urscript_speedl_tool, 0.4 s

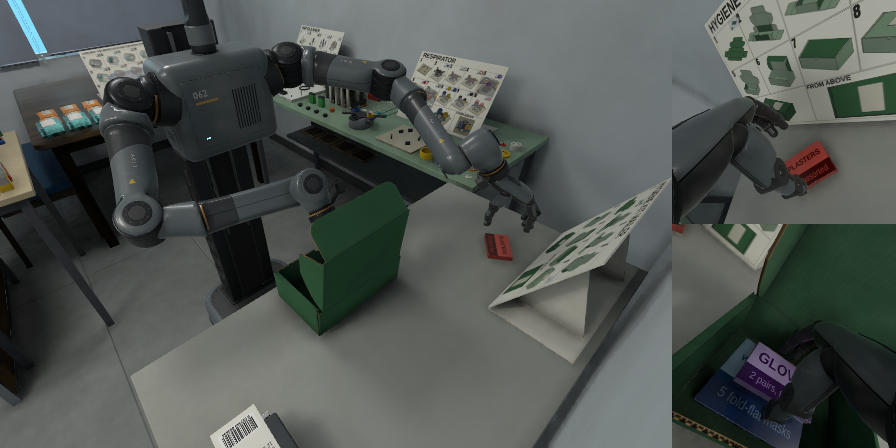R 7 606 590, 1 100 0, 66 0 -75, 77, tips 17 0 124, 28 93 125, 6 93 125, -17 93 121. L 411 564 694, 0 100 0, -98 0 21, 74, tips 17 -1 124, 28 -92 125, 6 -92 125, -17 -93 121. Base. Camera 1458, -2 62 78, 100 4 0

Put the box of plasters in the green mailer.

speedl(in_tool([-0.036, -0.085, -0.121, 0.02, -0.01, -0.04]), a=5) # right
rq_move(50) # right
set_thumb([0.000, 0.000, 0.000]) # right
set_index([0.000, 0.000, 0.000]) # right
set_middle([0.000, 0.000, 0.000]) # right
set_ring([0.000, 0.000, 0.000]) # right
speedl(in_tool([0.002, 0.003, 0.139, 0.00, 0.00, 0.00]), a=5) # left
rq_move(58) # left
set_thumb([0.000, 0.000, 0.000]) # left
set_index([0.000, 0.000, 0.000]) # left
set_middle([0.000, 0.000, 0.000]) # left
set_ring([0.000, 0.000, 0.000]) # left
set_base([0.000, 0.000, 0.000])
